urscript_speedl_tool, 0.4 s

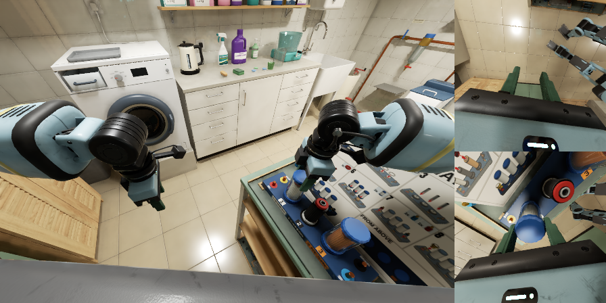R 229 387 269, 0 100 0, -15 0 -99, 54. L -183 379 202, 0 100 0, 32 0 -95, 42. Base. Head 3 45. Camera 1394, 0 71 71, 100 0 0

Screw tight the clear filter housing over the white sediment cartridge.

speedl(in_tool([0.000, 0.000, 0.000, 0.00, 0.00, -0.24]), a=5) # right
rq_move(96) # right
speedl(in_tool([0.000, 0.000, 0.000, 0.00, 0.00, 0.00]), a=5) # left
rq_move(158) # left
set_base([0.000, 0.000, 0.000])
set_head([0.00, 0.00])
